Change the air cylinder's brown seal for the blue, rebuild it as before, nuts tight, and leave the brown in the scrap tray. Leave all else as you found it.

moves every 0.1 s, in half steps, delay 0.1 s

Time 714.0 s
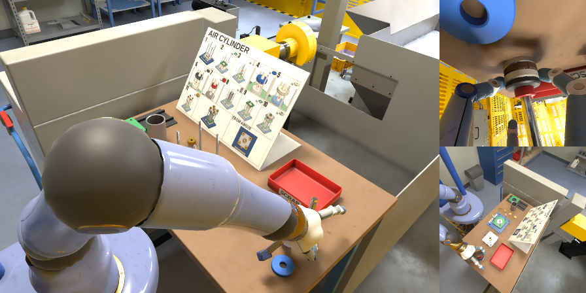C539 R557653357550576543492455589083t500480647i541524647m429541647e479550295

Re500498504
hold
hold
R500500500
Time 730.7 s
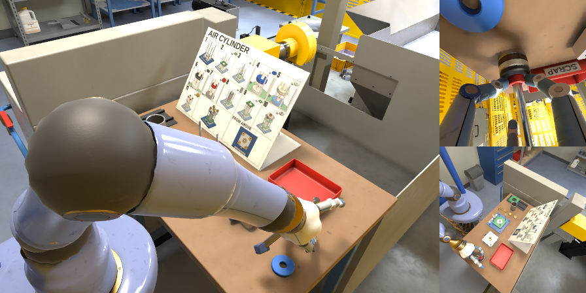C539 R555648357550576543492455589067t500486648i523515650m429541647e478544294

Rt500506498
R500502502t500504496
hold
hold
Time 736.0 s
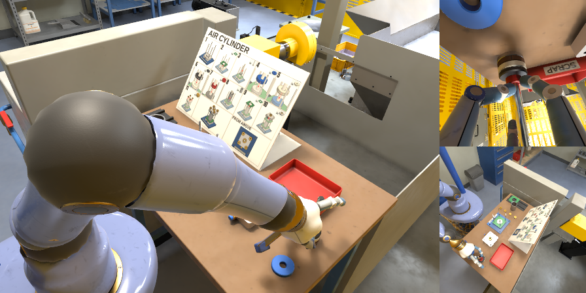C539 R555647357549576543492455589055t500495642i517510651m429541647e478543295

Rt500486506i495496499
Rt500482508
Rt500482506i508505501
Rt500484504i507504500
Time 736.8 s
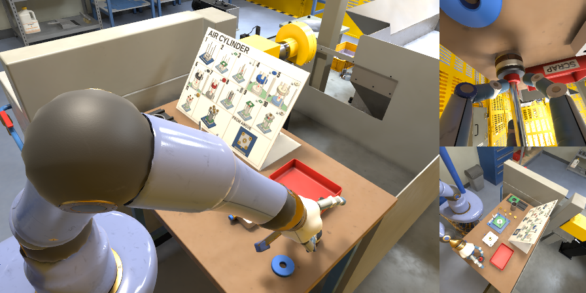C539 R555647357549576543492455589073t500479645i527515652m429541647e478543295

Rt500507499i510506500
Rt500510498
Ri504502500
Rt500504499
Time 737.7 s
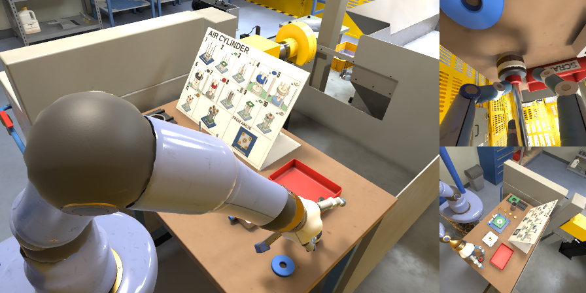C539 R555647357549576543492455589073t500491643i536521652m429541647e478543295

Rt500500499
Rt500497500
Rt500495501
Rt500496502i501500499
Rt500497503i503502498
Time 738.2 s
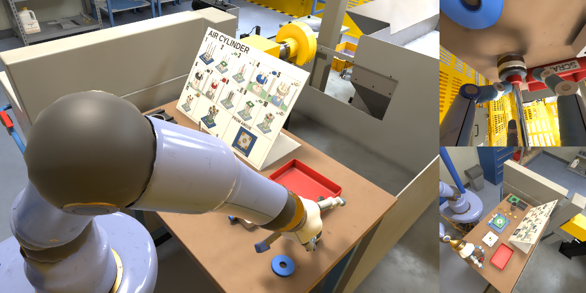C539 R555647357549576543492455589074t500488643i536521652m429541647e478543295

Rt500498502i505503497
Rt500498502
Ri502501498
Ri499500498
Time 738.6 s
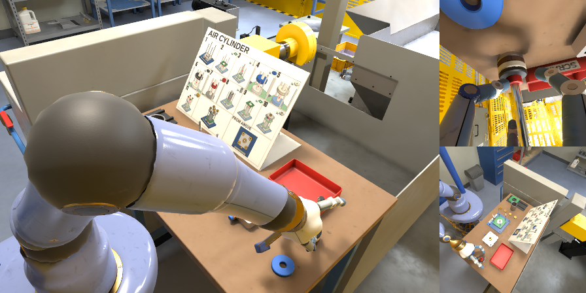C539 R555647357549576543492455589079t500485646i541523649m429541647e478543295

hold
hold
R504498498i500500499
R508498497
R511498495
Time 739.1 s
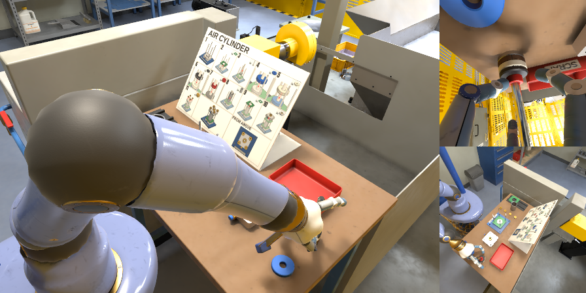C539 R556647357549576543492455589079t500485646i539522647m429541647e478543296

R510498497
R510500501
R512502503
R510502505
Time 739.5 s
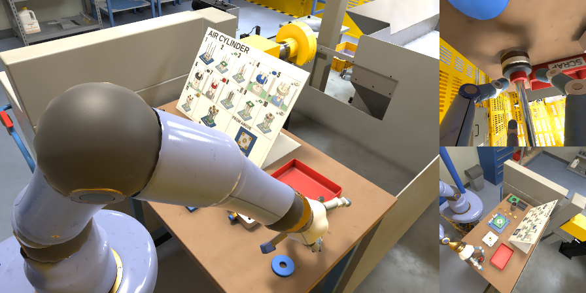C539 R559647357549576543492455589079t500485646i539523647m429541647e479543298

R508502505
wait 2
Rt500501500i498499500
Ri495497500
Rt500501500
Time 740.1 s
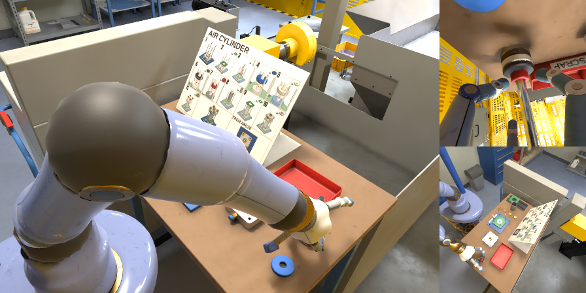C539 R560647357549576543492455589078t500485646i538522647m429541647e480543298

hold
hold
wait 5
R500502502
R498504504
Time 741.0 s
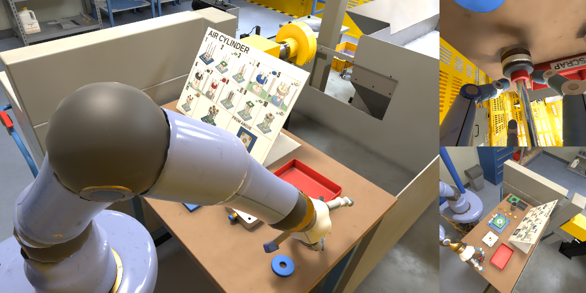C539 R560648357549576543492455589074t500486646i534520647m429541647e481543298

R498506504
R498504502
hold
hold
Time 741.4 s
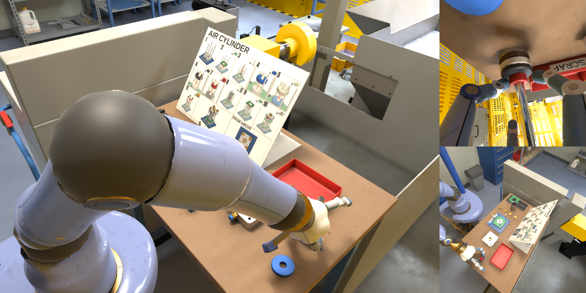C539 R559649358549576543492455589074t500486646i534520647m429541647e481544297

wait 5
R498500502
hold
hold
R498500502t500501500
hold
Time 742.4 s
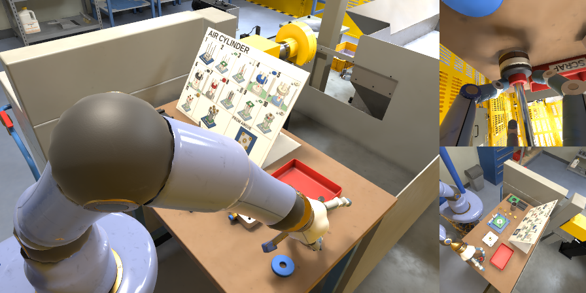C539 R559649358550576543492455589074t500486646i534520647m429541647e481544296

hold
hold
Ri491495500
hold
Ri491495500
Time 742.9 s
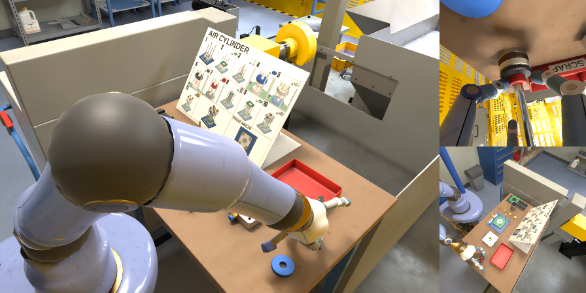C539 R559649358549576543492455589070t500486647i529517647m429541647e481544296

Ri493495500
hold
Ri493495499
Ri491494497
Ri489493496
Ri488492495
hold
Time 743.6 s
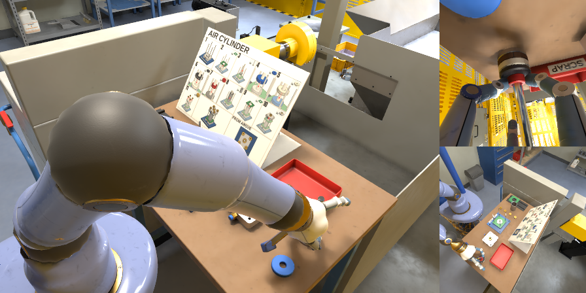C539 R559648358549576543492455589067t500486647i524514647m429541647e481544297

Ri489492495
hold
hold
hold
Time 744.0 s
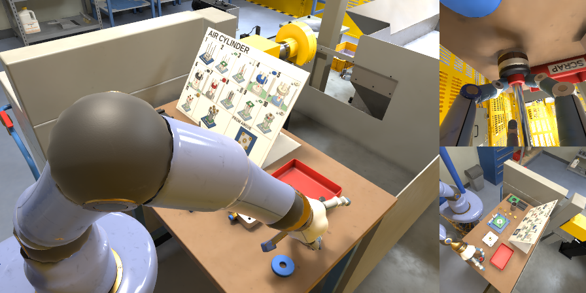C539 R559648358550576543492455589066t500486647i523514647m429541647e481544297

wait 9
R502498500
Re502498498
R500498500
hold
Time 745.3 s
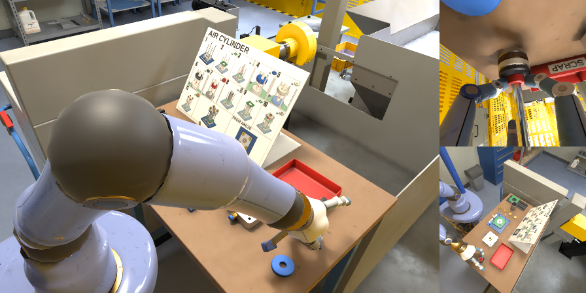C539 R559648358550576543492455589067t500485647i523513647m429541647e481544296

hold
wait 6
R500498500
R500496500
hold
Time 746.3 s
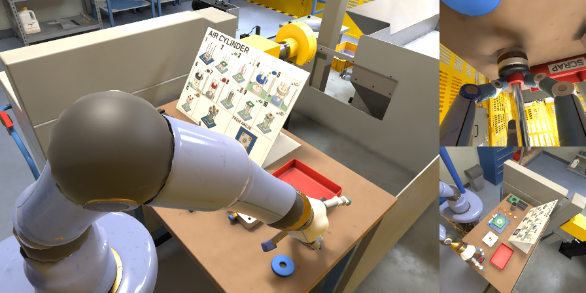C539 R559648358549576543492455589067t500484648i523513647m429541647e481544297

hold
hold
hold
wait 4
Re503498494
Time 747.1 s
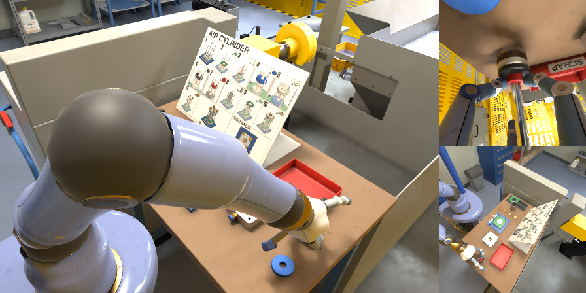C539 R559648358549576543492455589067t500483648i523512647m429541647e481544297

R500496500
hold
R498496500
hold
